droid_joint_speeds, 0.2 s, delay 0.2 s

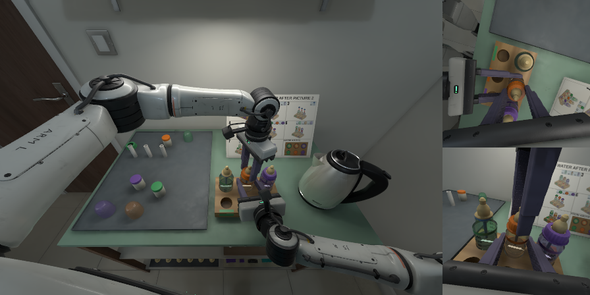R joints 47 32 -94 119 -20 -70 -94, 480 -13 72, 85 31 -42, 34 -94 0, 54. L joints 93 7 -97 78 -86 84 -163, 480 -12 132, 0 0 -100, 80 60 0, 45. Torso joints 384. Base. Head 12 44. Camera 150 17 557, 70 15 -69, 21 -98 0

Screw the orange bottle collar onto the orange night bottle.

[0.00, 0.00, 0.00, 0.00, 0.00, 0.00, 0.00, 0.63, 0.00, 0.00, 0.00, 0.01, 0.00, 0.00, 0.07, 0.56, 0.000, 0.000, 0.000, 0.00, 0.00, 0.00]
